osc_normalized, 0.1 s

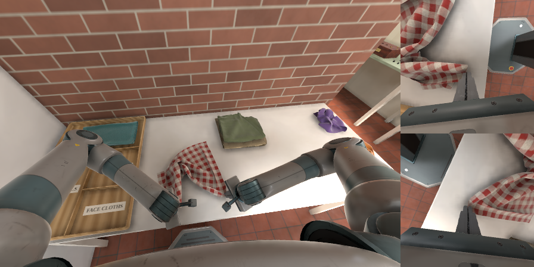R 332 -170 828, 26 10 -96, 90 34 28, 2. L 294 93 842, 18 4 -98, -97 -18 -18, 2. Base. Head -7 51. Camera 130 -10 1574, 63 -7 -78, -11 -99 0

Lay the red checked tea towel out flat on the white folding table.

[0.000, 0.000, 0.000, 0.000, 0.000, 0.000, 1.00, 0.000, 0.000, 0.000, 0.000, 0.000, 0.000, 0.99, 0.000, 0.000, 0.000, 0.000, 0.000]
